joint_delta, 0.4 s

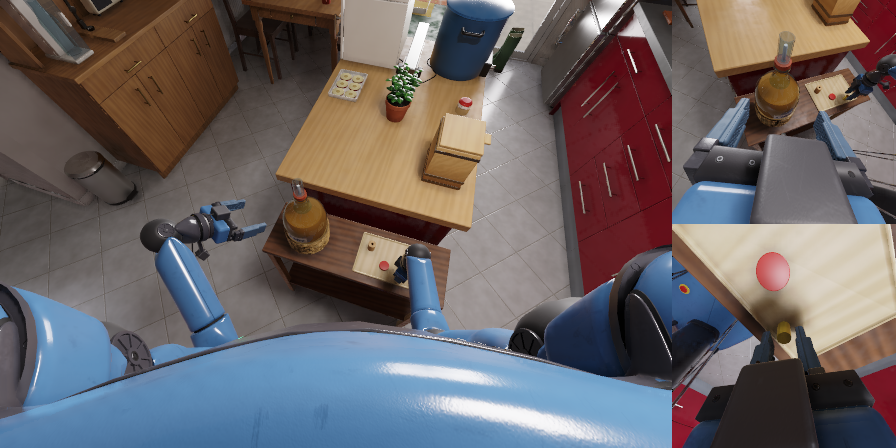R joints 11 -2 71 0 -69 -55, 380 -271 772, 0 0 -100, 69 -72 0, 33. L joints 29 -5 121 54 -96 -62, 469 224 1124, 53 -63 -57, -77 -64 0, 94. Torso joints 845. Camera 95 -3 1752, 47 -2 -88, -4 -100 0

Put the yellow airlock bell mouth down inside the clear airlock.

R501505480500516499500
